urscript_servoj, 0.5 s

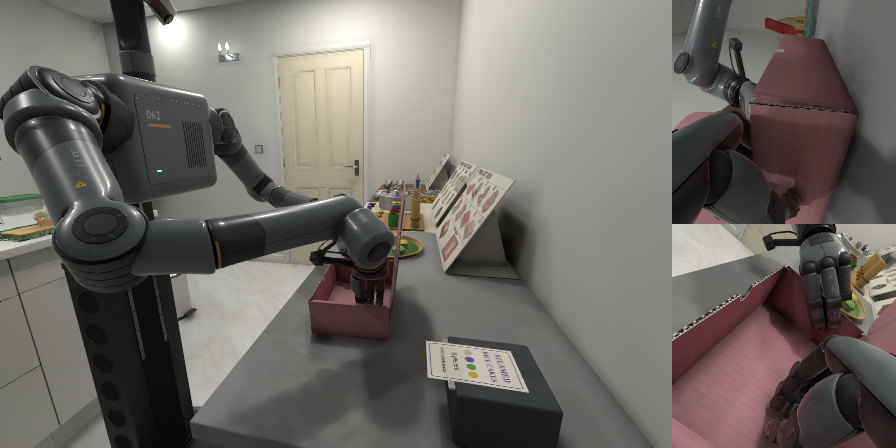R joints 39 32 -45 86 78 -68 -52, 554 -41 19, 0 0 -100, -4 100 0, 6, tips 17 35 123, 24 58 125, 6 58 125, -14 58 121. L joints 1 47 -30 113 87 -15 -96, 549 123 43, 79 -22 -58, -2 92 -38, 5, tips 17 -38 122, 24 -57 123, 6 -62 124, -14 -43 57. Torso joints 739. Base. Camera 637 -622 362, -23 94 -25, 97 23 -2
servoj([0.6893, 0.5606, -0.7881, 1.4980, 1.3687, -1.1858, -0.9094]) # right
rq_move(239) # right
set_thumb([0.017, 0.035, 0.123]) # right
set_index([0.024, 0.058, 0.125]) # right
set_middle([0.006, 0.058, 0.125]) # right
set_ring([-0.014, 0.058, 0.121]) # right
servoj([0.0255, 0.8179, -0.5307, 1.9697, 1.5206, -0.2648, -1.6841]) # left
rq_move(242) # left
set_thumb([0.017, -0.038, 0.122]) # left
set_index([0.024, -0.057, 0.123]) # left
set_middle([0.006, -0.062, 0.124]) # left
set_ring([-0.014, -0.043, 0.057]) # left
set_torso([0.739])
set_base([0.000, 0.000, 0.0000])

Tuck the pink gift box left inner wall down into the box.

servoj([0.6831, 0.5528, -0.7916, 1.4684, 1.3747, -1.1770, -0.9374]) # right
rq_move(220) # right
set_thumb([0.014, 0.029, 0.125]) # right
set_ring([-0.014, 0.059, 0.121]) # right
servoj([0.0202, 0.7722, -0.5450, 1.9846, 1.1872, -0.3162, -1.4399]) # left
rq_move(254) # left
set_thumb([0.022, -0.066, 0.108]) # left
set_index([0.024, -0.050, 0.120]) # left
set_middle([0.006, -0.043, 0.114]) # left
set_ring([-0.014, -0.043, 0.056]) # left
set_torso([0.738])
set_base([0.000, 0.000, -0.0002])
